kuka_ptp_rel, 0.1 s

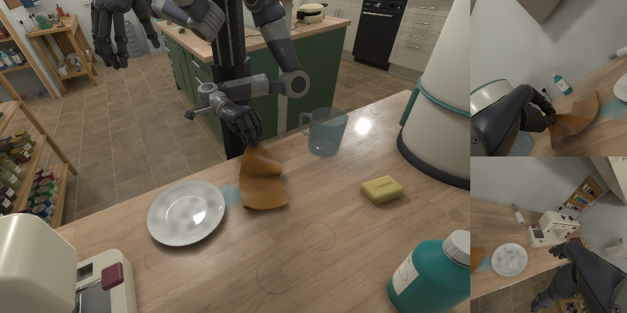R joints -65 83 41 78 -66 -98 0, 517 62 366, 0 0 -100, 100 0 0, 96, tips 15 -12 123, 21 106 124, 4 106 125, -13 107 122, -28 104 102. L joints 62 21 -116 100 -63 -112 91, 423 255 89, 38 60 -70, -41 -57 -71, 0, tips 14 -38 125, 22 -53 126, 9 -55 128, -11 -42 119, -28 -49 109. Torso joints 699. Camera 917 421 487, -70 -31 -65, -33 94 -10

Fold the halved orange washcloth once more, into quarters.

R: PTP_REL {A1 -0.01, A2 -0.06, A3 0.03, A4 0.02, A5 0.03, A6 0.04, A7 0.02}
L: PTP_REL {A1 1.27, A2 -1.56, A3 -3.11, A4 -2.26, A5 -2.02, A6 -0.58, A7 2.36}
L: GRIP(0.0)
